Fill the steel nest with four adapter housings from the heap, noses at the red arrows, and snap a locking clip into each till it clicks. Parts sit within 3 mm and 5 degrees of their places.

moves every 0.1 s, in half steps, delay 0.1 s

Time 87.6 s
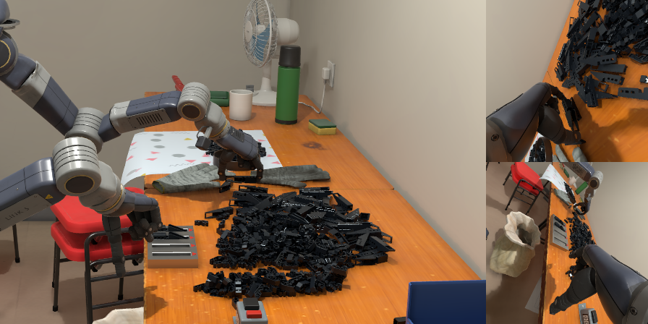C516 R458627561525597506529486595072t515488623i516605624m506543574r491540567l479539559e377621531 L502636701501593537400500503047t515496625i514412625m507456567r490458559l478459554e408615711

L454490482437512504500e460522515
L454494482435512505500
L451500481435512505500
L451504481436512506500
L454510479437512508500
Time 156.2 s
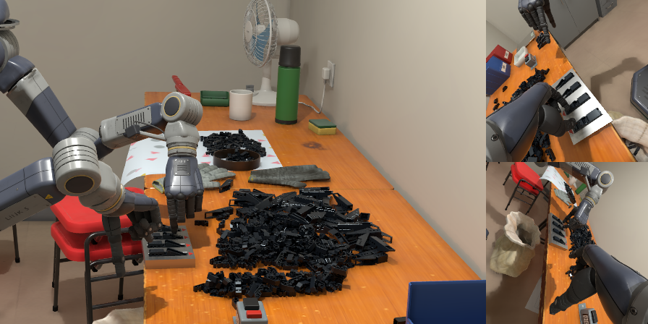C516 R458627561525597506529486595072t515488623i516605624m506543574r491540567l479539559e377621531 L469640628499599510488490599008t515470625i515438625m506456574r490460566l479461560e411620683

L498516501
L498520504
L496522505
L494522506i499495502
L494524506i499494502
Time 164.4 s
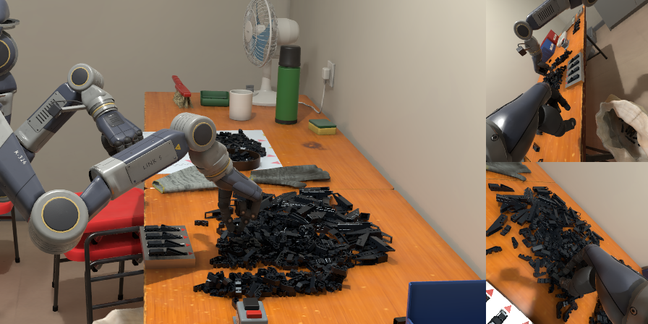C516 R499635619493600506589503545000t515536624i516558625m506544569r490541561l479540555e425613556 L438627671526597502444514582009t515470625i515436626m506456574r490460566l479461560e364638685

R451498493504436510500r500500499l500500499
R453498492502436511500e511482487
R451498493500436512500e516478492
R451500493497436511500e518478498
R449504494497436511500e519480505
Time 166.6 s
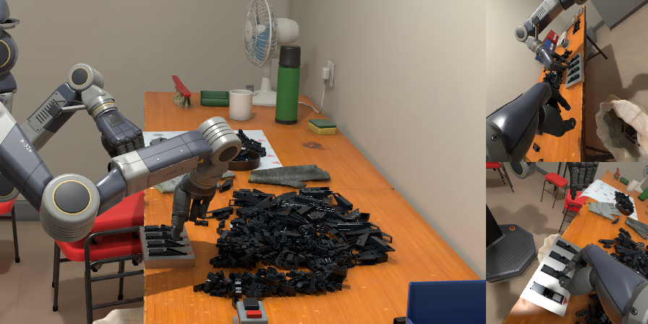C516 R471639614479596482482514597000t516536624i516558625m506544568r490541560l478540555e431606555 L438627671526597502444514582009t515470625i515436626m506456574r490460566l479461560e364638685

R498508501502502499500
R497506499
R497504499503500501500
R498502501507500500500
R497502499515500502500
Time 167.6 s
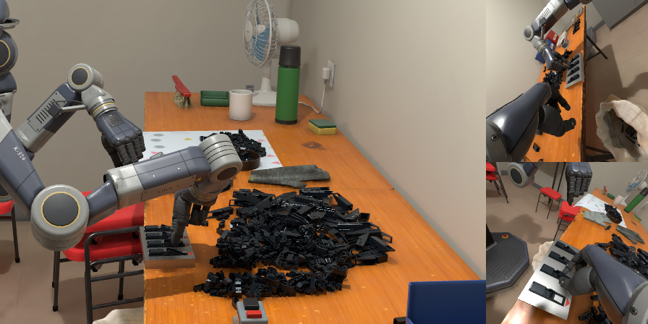C516 R471641614476597498483498598000t516536624i516558625m506544568r490541560l478540555e427610554 L438627671526597502444514582009t515470625i515436626m506456574r490460566l479461560e364638685

hold
hold
hold
Rt501503499i500497499
Rt500501500i500499500
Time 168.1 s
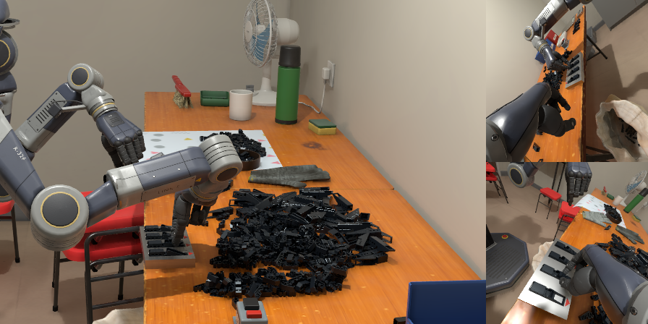C516 R471641614476597497483498598000t515536624i516558625m506544568r490541560l478540555e427610554 L438627671526597502444514582009t515470625i515436626m506456574r490460566l479461560e364638685

Rt500499500i500501500
Rt500498500i500502500
Rt500497500i500503500
R498500501t500496500i499504500
Rm500500502r500500502l500500501
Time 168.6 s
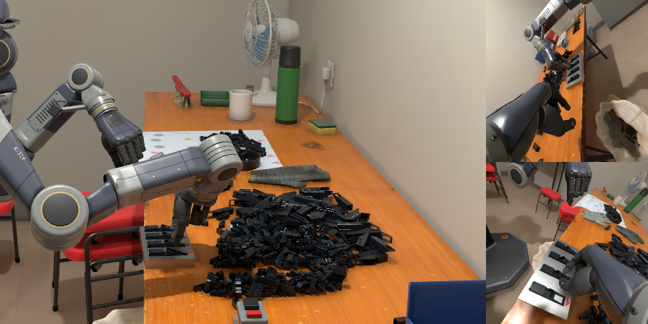C516 R471641614476597497483498598004t515533624i516561626m506544568r490541560l478540555e427610554 L438627671526597502444514582009t515470625i515436626m506456574r490460566l479461560e364638685

Rr500499503l500499502
Rt500499500i500501500m500501503r500499504l501499503
Rm500500502l501499503
Rm500500502r500500502
R499496498m500500502r500500502
R499492498m500500502l500500501
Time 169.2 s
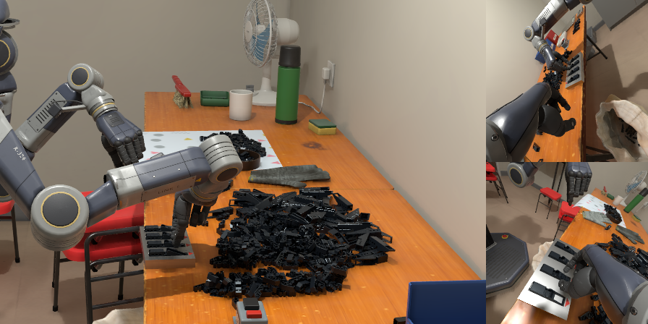C516 R471641614476597497483498598008t515531624i515563626m506544571r490540565l479539559e427610554 L438627671526597502444514582009t515470625i515436626m506456574r490460566l479461560e364638685

R500488493497500488500m500500502
R500488488493498474500m500500502
R498492485491498466500e482508474
R496496486490498469500e480508475
R498498492494498478500
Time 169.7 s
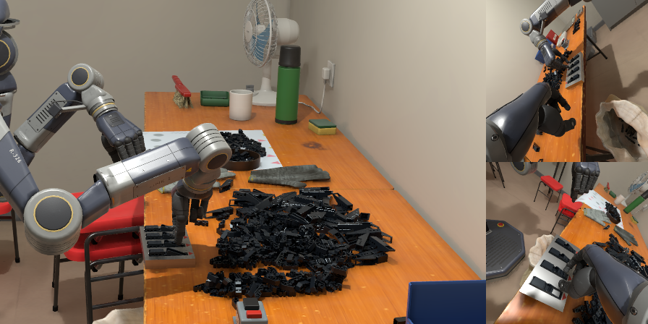C516 R472639611496600492482507598008t515531624i515563626m507544574r490540566l479539560e423612549 L438627671526597502444514582009t515470625i515436626m506456574r490460566l479461560e364638685

hold
R498500501
hold
hold
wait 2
R498504501
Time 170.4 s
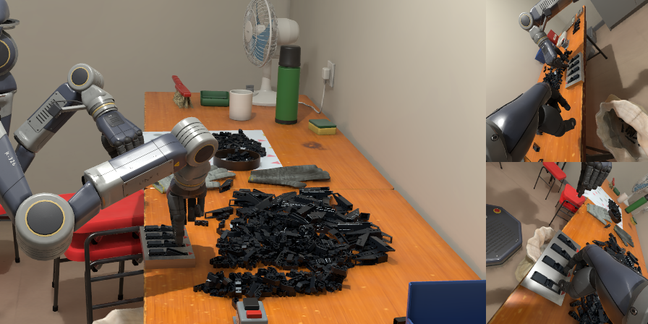C516 R472639610502599490482510598008t515531624i515563626m507544574r490540566l479539560e422612548 L438627671526597502444514582009t515470625i515436626m506456574r490460566l479461560e364638685

R498508501
R497510499
R497514499
R499518498
R498520497i499503501
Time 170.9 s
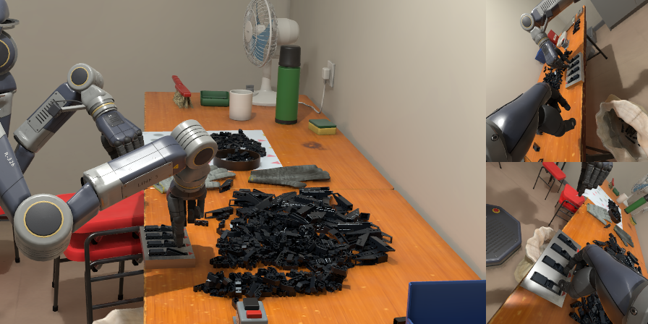C516 R472640611503600491482509598006t515531624i516560625m507544574r490540566l479539560e422613549 L437627672526596502444514582009t515470625i515436626m506456574r490460566l479461560e364638685

R500522496
R499524494i499505501
Ri499507502
R499520494i498508502
R496510493i498509503
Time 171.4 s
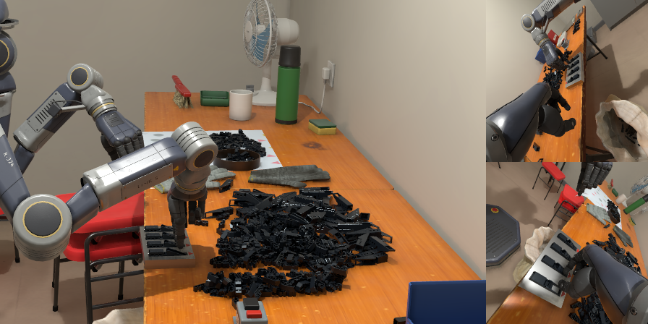C516 R473641611503600492482509598005t515531624i516559624m506544574r490540566l479539560e422613549 L437627672526596502444514582009t515470625i515436626m506456574r490460566l479461560e364638685

R496500493i498510503
R495490496i498510503
R496482500
R496480500i499503500
R497482499i501496499
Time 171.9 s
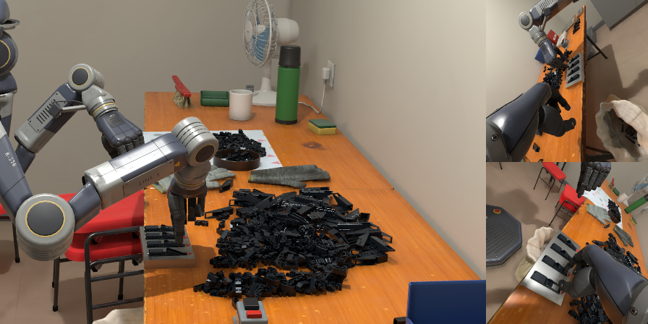C516 R472638610502600490482510598011t515531624i514569627m507544574r490540566l479539560e423612549 L438627671526597502444514582009t515470625i515436626m506456574r490460566l479461560e364638685

R499488498i501495498
Ri501496499
hold
R498500501
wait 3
R504498507498510501500t500499500
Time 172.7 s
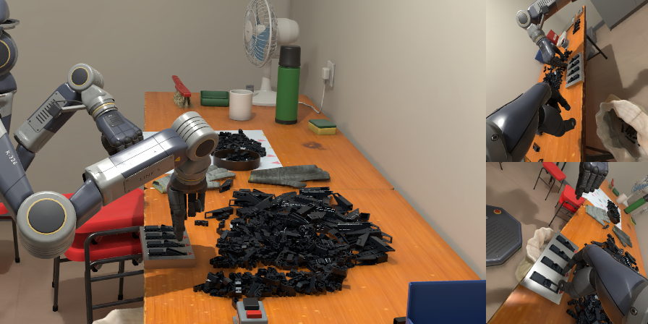C516 R472636610502599490482510598008t515531624i515564626m507544574r490540566l479539560e423611549 L438627671526597502444514582009t515470625i515436626m506456574r490460566l479461560e364638685

R514496515499522503500
R522496529500538504500
R530498541499554505500
R534500547499562505500e513498520
R535498549500564504500
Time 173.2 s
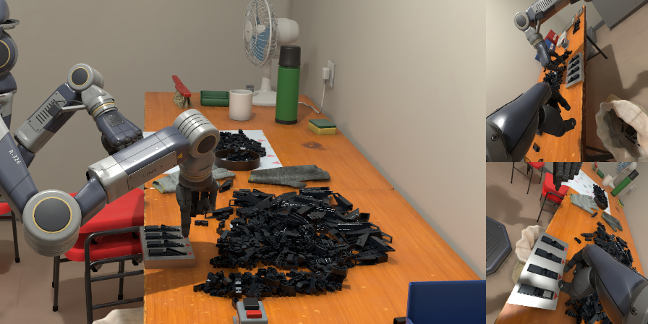C516 R477636616496599490509511599009t515530624i515564626m507544574r490540566l479539560e425611552 L438627671526597502444514582009t515470625i515436626m506456574r490460566l479461560e364638685

R536498548501566506500
R536498548503566505500
R535498546503566505500
R534500545503566505500
R535498546505566504500
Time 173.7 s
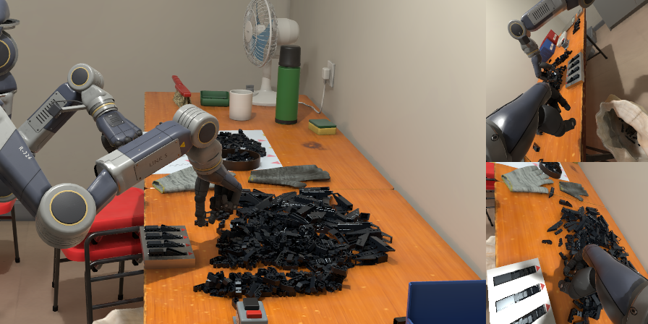C516 R487636631483599498569513572009t515530624i515564626m507544574r490540566l479539560e429611562 L438627671526597502444514582009t515470625i515436626m506456574r490460566l479461560e364638685

R535498549504566502500
R535498549505566501500e521484546
R536498548507568503500
R536498544507568503500
R534498545507566500500
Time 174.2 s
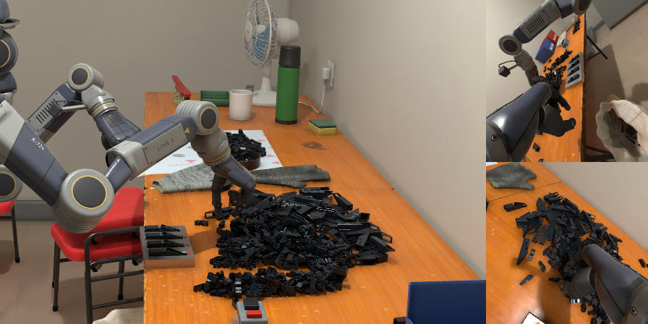C516 R498636645483598514597514518009t515530624i516564626m507544574r490540566l479539560e435607576 L438627671526597502444514582009t515470625i515436626m506456574r490460566l479461560e364638685

R533500546506566499500
R531500547506566499500
R530498545506564499500
R525498541506558499500
R519498531506544499500
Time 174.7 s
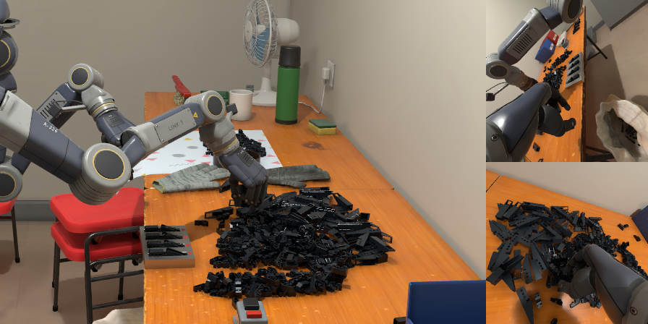C516 R507636658496596526590515460009t515530624i515564626m507544574r490540566l479539560e438599596 L438627672526597502444514582009t515470625i515436626m506456574r490460566l479461560e364638685

R511498519503530498500
R507498507
hold
hold
R496498498500500500500
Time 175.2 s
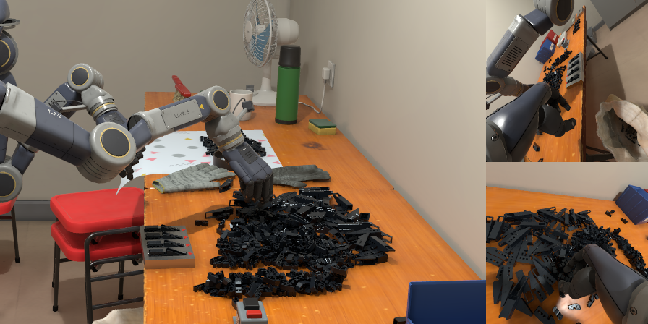C516 R510636662502596529582515445009t515530624i515564626m507544574r490540566l479539560e438595601 L438627672526597502444514582009t515470625i515436626m506456574r490460566l479461560e364638685

hold
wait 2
R499504498
R500510496
R500516496
R500518496501500502500
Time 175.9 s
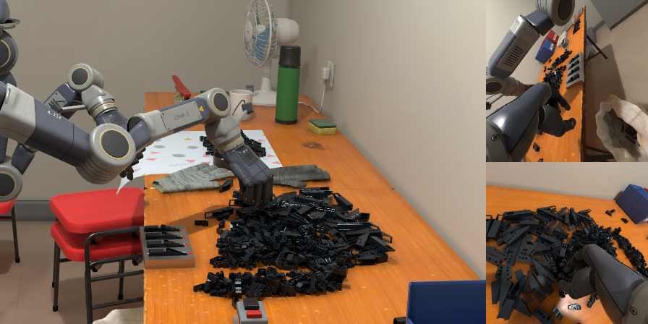C516 R510637661501596529582515444009t515530624i516564626m507544574r490540566l479539560e437596601 L438627672526597502444514582009t515470625i515436626m506456574r490460566l479461560e364638685

R498516497e502500496
R497510499
R499504498
hold
hold
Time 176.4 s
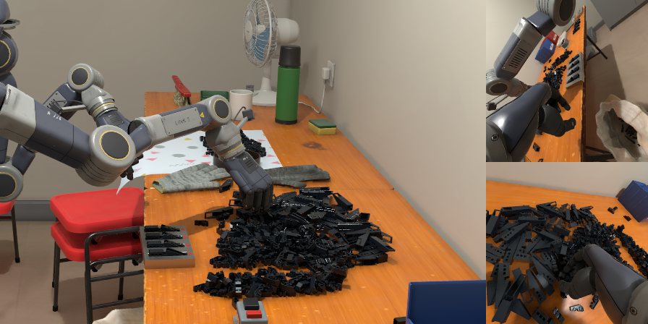C516 R510641661501596529582516444009t515530624i516564626m507544574r490540566l479539560e437596601 L438627672526597502444514582009t515470625i515436626m506456574r490460566l479461560e364638685

hold
Rt501501500i500499500
Rt500505500i500495500
hold
Rt500505500i501494500
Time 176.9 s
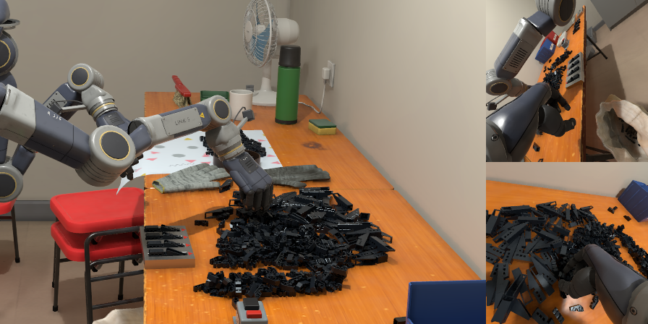C516 R510641661501596529582516444004t515533624i516560626m507544574r490540566l479539560e437596600 L438627672526597502444514582009t515470625i515436626m506456574r490460566l479461560e364638685

Rt500505500
Rt501504499i501495499m500500499r500500499l500500499
Rt500505498i500495498m500500497r500500497l500500498
R497496499t500506498i500493498l501500497
R497492499m500500497r500500497
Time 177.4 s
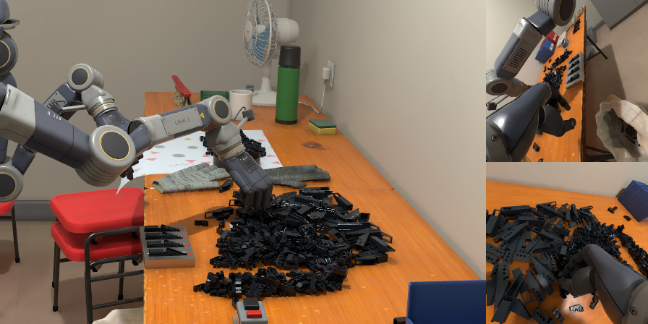C516 R510641661501596529582516444000t515536624i516557625m507544572r490540563l479539558e437596600 L438627672526597502444514582009t515470625i515436626m506456574r490460566l479461560e364638685

R498484501m500500497r500501498l501501498
R498476501i501494498m500500497r500501498l500501498
R497474499
R497476499m500500498r499501498
R499484498
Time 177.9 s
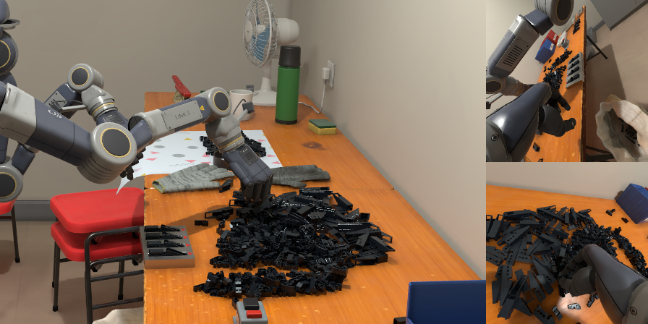C516 R510635661501596529582516444000t515536624i516557625m507544568r490541561l479540555e438595601 L438627672526597502444514582009t515470625i515436626m506456574r490460566l479461560e364638685

hold
hold
R496498498500498500500
R492498491502490499500
R487500480502480499500
R479500466502464499500
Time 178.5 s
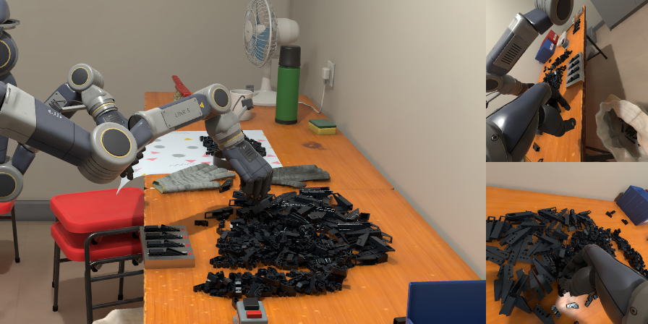C516 R509635660499596530584516449000t515536624i516557625m507544567r490541560l479540555e438597596 L438627672526597501444514582009t515470625i515436626m506456574r490460566l479461560e364638685

R472500454503448498500
R467500445504438500500
R463500443504434500500e477538413
R462498446505434501500e478528422
R463498448505434501500e479520435
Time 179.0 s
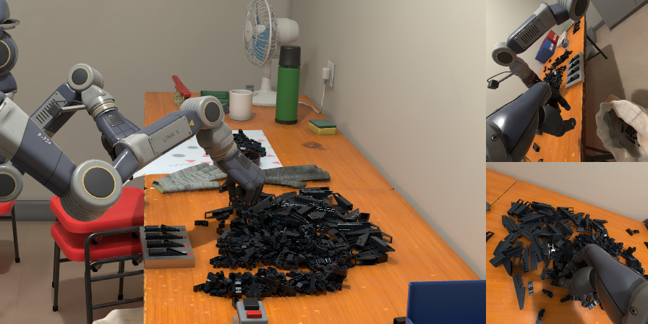C516 R502635648487595529598516492000t515536624i516557625m507544567r490541560l479540555e434608578 L438627671526597501444514582009t515470625i515436626m506456574r490460566l479461560e364638685

R465498446505434501500
R464498445504434502500
R466500444504434502500
R466500444503434505500
R465500446503434505500
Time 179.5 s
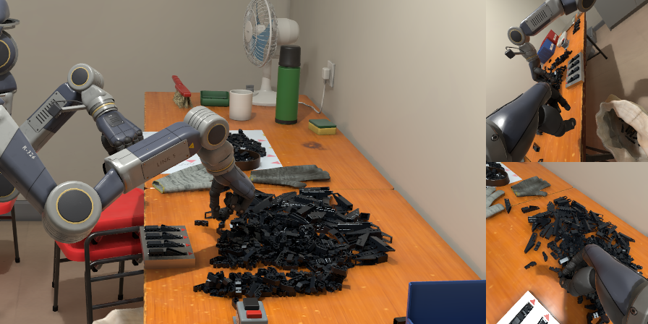C516 R492635633470594519584516552000t515536624i516557625m507544567r490541560l479540555e429611564 L438627671526597502444514582009t515470625i515436626m506456574r490460566l479461560e364638685

R465500446502434503500
R465500446502434503500
R463500448501434506500
R463500448501434506500
R461504449499434505500
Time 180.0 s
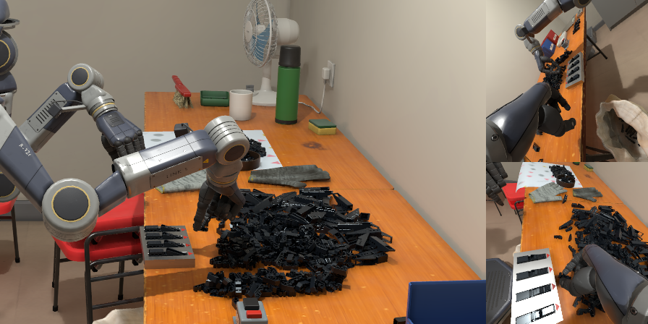C516 R481635616460592497532517593000t515536624i516557625m507544567r490541560l479540555e432607559 L438627671526597502444514582009t515470625i515436626m506456574r490460566l479461560e364638685

R464510452498440504500t502506499i501495499l500500499e515478493
R468516459499448505500e510484494
R478514471499464503500
R486510485498478501500
Rt500505498
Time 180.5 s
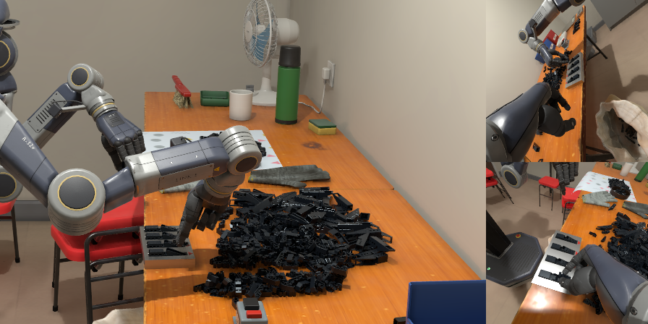C516 R474638605463590478486518597000t516536625i516557626m507544567r490541560l478540554e433604557 L438627671526597502444514582009t515470625i515436626m506456574r490460566l479461560e364638685

Rt500504499i500496499m500500501r500500501l501500501
R498500501500500500500t500503499
Rt501504499m500500502r500500502
Rl500500501
R497498499t501504499
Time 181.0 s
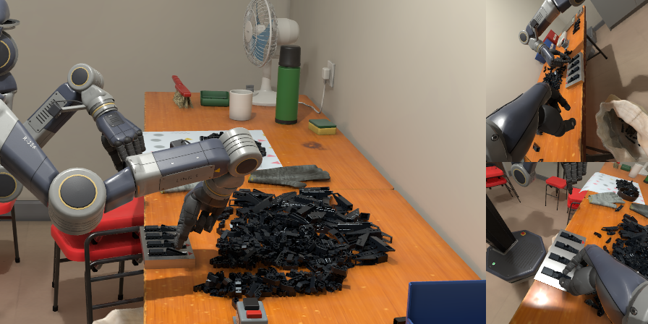C516 R473639604463590477484518597000t515536625i516557626m507544568r490541561l479540555e433604557 L438627671526597502444514582009t515470625i515436626m506456574r490460566l479461560e364638685

Rt500503499
Ri500497499m500500501l501500501
Rr500499501
hold
Rt501505499i501495498
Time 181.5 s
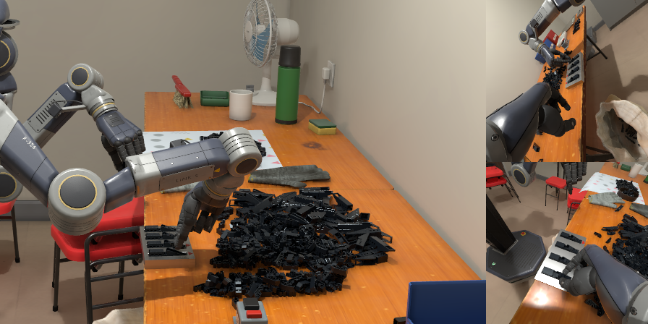C516 R473639604463590477484518597000t515535625i516557626m507544570r490541562l479540556e433604557 L438627671526597502444514582009t515470625i515436626m506456574r490460566l479461560e364638685

R500502500503502501500t501506499i501494498m500500499r500500499l500500499
R500506500504502502500i501494498m500500498r500501498
R498508501t500507498l500500498
R498506501t500506498m500500498
R498504501504500500500
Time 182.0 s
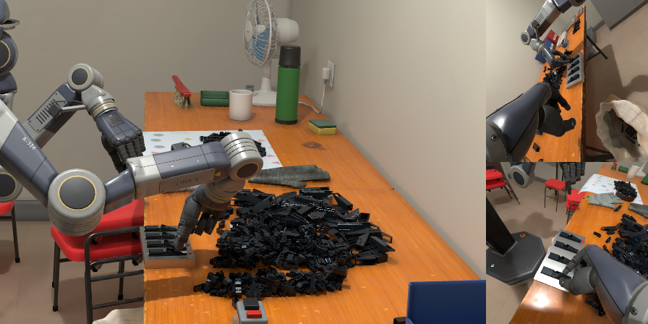C516 R473640604462590479484516597000t515536625i516557626m507544568r490541561l479540555e433604558 L438627671526597502444514582009t515470625i515436626m506456574r490460566l479461560e364638685

R498502501510500501500
R497500499515500502500
R500500496518500503500
R499500494515500502500
R498500497511500503500
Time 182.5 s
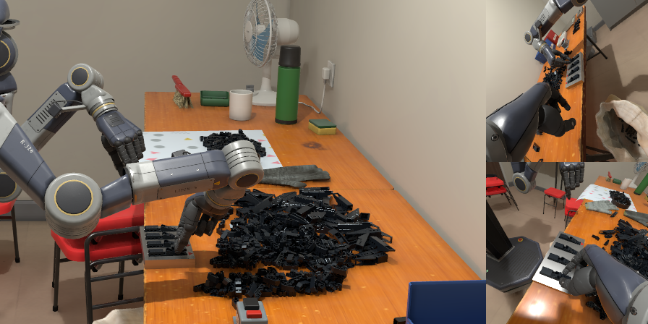C516 R474641604460591488484506599000t515536625i516557626m507544568r490541561l479540555e432606557 L438627671526597502444514582009t515470625i515436626m506456574r490460566l479461560e364638685

hold
hold
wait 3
R497498499
hold
hold
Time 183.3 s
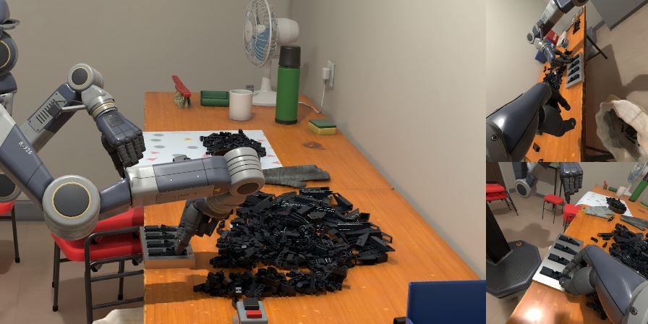C516 R473641604459591493484501599000t515536625i516557626m507544568r490541561l479540555e431606557 L438627671526597502444514582009t515470625i515436626m506456574r490460566l479461560e364638685

R497500499
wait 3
Rt500503499i500497499
Rt500501500i500499500
Rt500499500i500502500
Rt500497500i500503500
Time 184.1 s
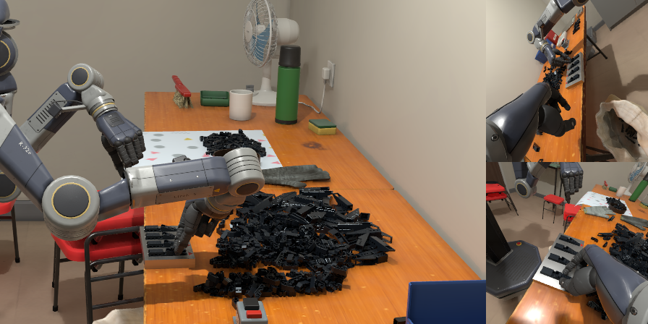C516 R473641604459591493484501599001t515535625i516558626m507544568r490541561l479540555e431607557 L438627671526597502444514582009t515470625i515436626m506456574r490460566l479461560e364638685

Rt500496500i499504500
Rt500495500i499505500m500500502r500500501l500500501
Rt500497500r500499503l500500502
Rm500501503r500498503
Rm500500502r500499503l500500502
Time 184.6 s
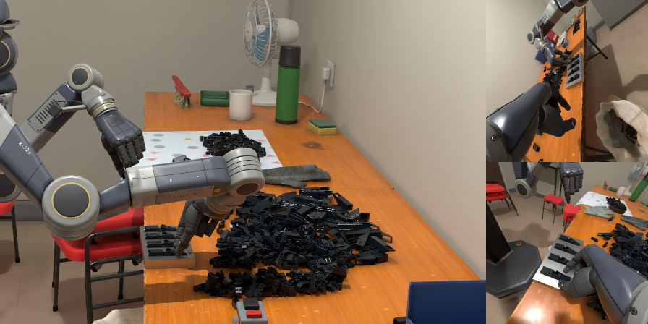C516 R473641604459591493484501599009t515530625i515563626m507544569r490541562l478540556e431607557 L438627671526597502444514582009t515470625i515436626m506456574r490460566l479461560e364638685

Rm499500502r500500502l500500502
R498496501m499500502r500500502
R500494500r500500502
R499492498500500493500m500500502l501500501
R497490495500498481500
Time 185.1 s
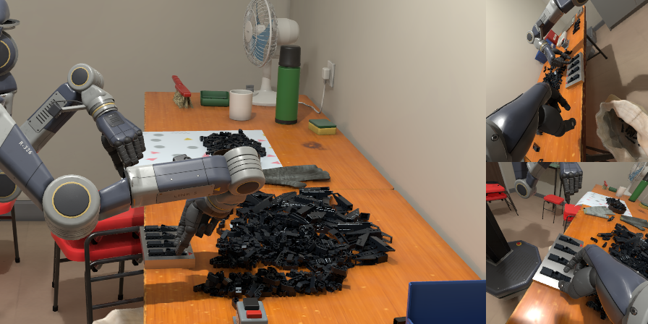C516 R474640604461592493484501599009t515530625i515564626m506544572r490540566l478540558e431607556 L438627671526597502444514582009t515470625i515436626m506456574r490460566l479461560e364638685

R495492489499498468500
R496496486496496455500m500499501l500499501
R495496484497496453500
R495498489498496462500e461522475
R496498493499498475500
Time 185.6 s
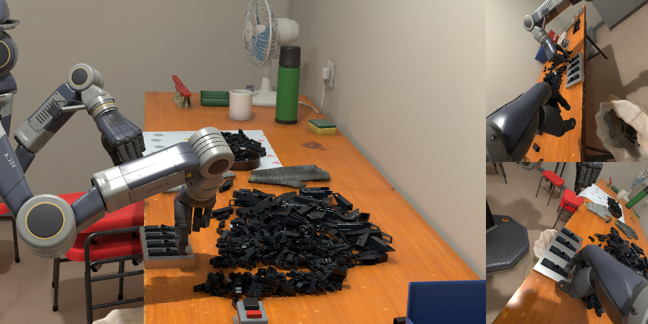C516 R474639600497599490483509598009t515530625i515564626m506543574r490540566l479539560e421614549 L438627671526597502444514582009t515470625i515436626m506456574r490460566l479461560e364638685

hold
hold
R498500501500500500500
hold
hold
R498502501
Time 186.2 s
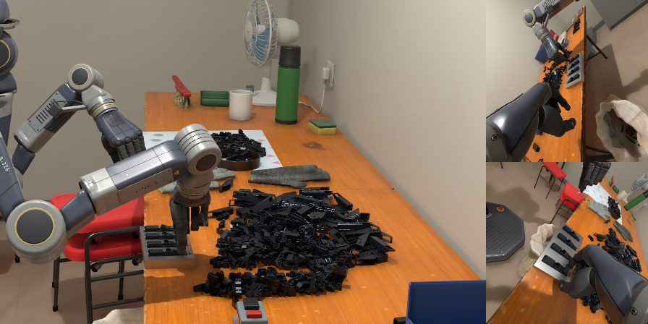C516 R474639600502599490483510598009t515530625i515564626m506543574r490540566l478539560e419615548 L438627671526597502444514582009t515470625i515436626m506456574r490460566l479461560e364638685

R498504501
R496508500
R496514500
R496516498i500501500
R498520497
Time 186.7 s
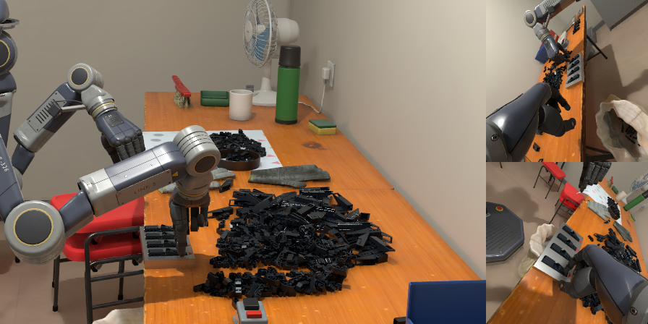C516 R474640600502600491483509598007t515530625i515561625m506543574r490540566l478539560e419615548 L437627672526596502444514582009t515470625i515436626m506456574r490460566l479461560e364638685

R497522495
Ri499504501
hold
Ri499505502
R496512493i499506502
R494502494
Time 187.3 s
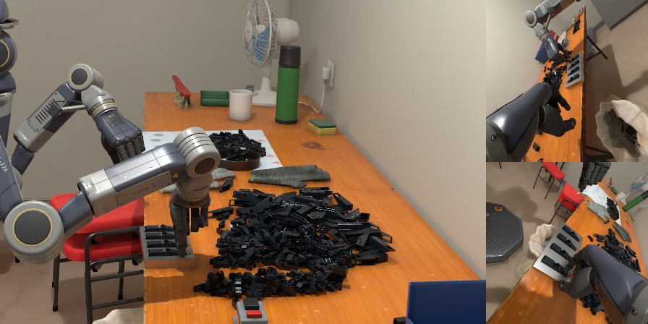C516 R474640601502600492483508598007t515530625i516561624m506543574r490540566l478539560e419615548 L437627672526596502444514582009t515470625i515436626m506456574r490460566l479461560e364638685

R494490494i499506502
R493480497
R496478500i500501500
R497482502i500497499
R498490501
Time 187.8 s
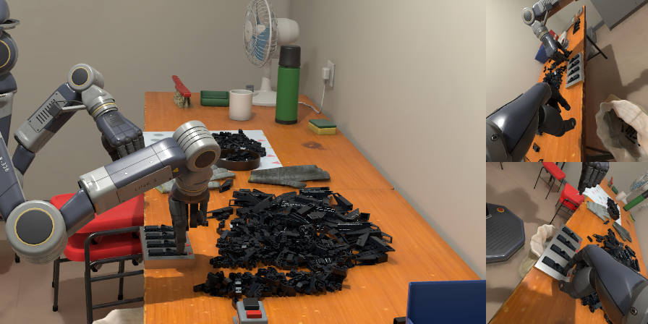C516 R474637600501600490483510598010t515530625i515567627m506543574r490540566l478539560e419614548 L438627671526597502444514582009t515470625i515436626m506456574r490460566l479461560e364638685

R500496500
hold
hold
hold
R497490499t500493500i500507500
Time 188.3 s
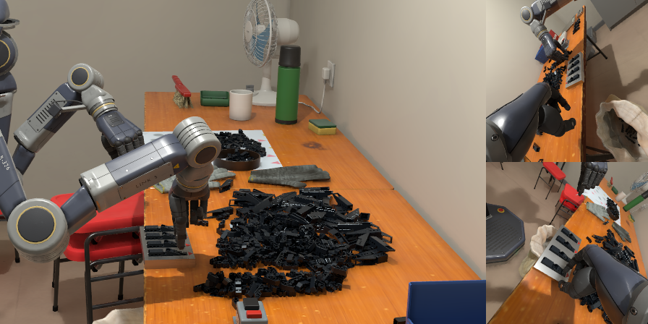C516 R474636600501600490483510598009t515530625i515564626m506543574r490540566l478539560e420614548 L438627671526597502444514582009t515470625i515436626m506456574r490460566l479461560e364638685

R495478496t500489500i500511500
R490464483e505484481
R484454470e501472460
R477452458e494464445
R472454451e487462440
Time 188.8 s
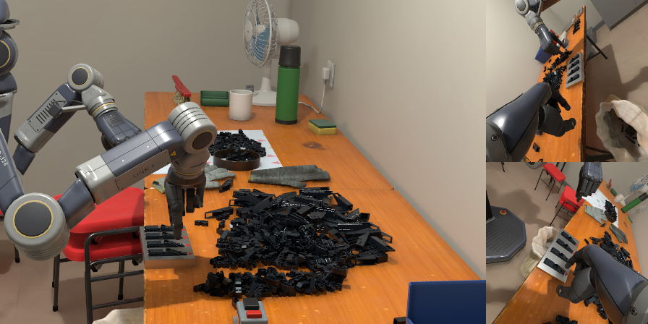C516 R471626594502599490483510598025t515519625i515575626m506543574r490540566l478539560e420608540 L438627671526597502444514582009t515470625i515436626m506456574r490460566l479461560e364638685

R478466460e488464449
R486478473e491470463
R493488488e496482482
hold
hold
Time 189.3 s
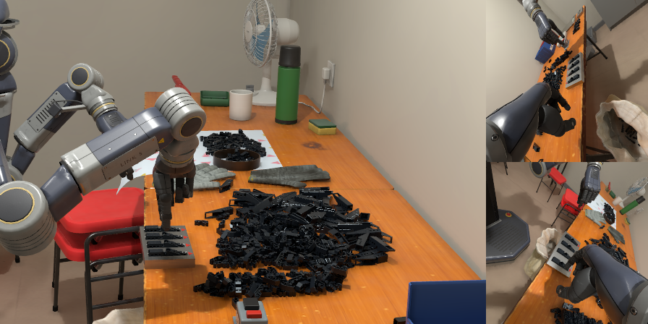C516 R468621587502600490483510598025t515519625i515575626m506543574r490540566l478539560e418602532 L438627671526597502444514582009t515470625i515436626m506456574r490460566l479461560e364638685

hold
hold
hold
hold
hold
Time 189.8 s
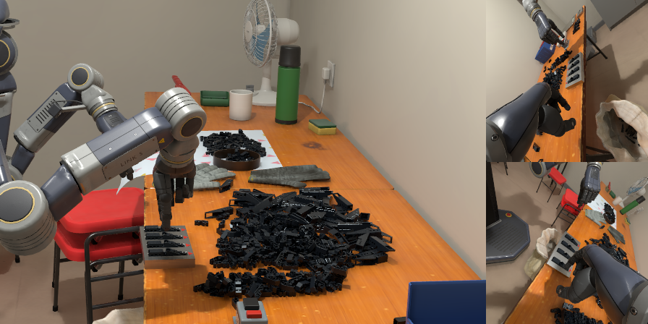C516 R468621587501600490483510598025t515519625i515575626m506543574r490540566l478539560e418602532 L438627671526597502444514582009t515470625i515436626m506456574r490460566l479461560e364638685

hold
hold
hold
hold
hold
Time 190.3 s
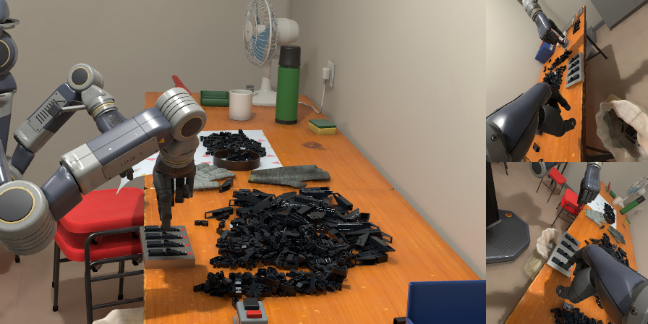C516 R468621587501600490483510598025t515519625i515575626m506543574r490540566l478539560e418602532 L438627671526597502444514582009t515470625i515436626m506456574r490460566l479461560e364638685

done
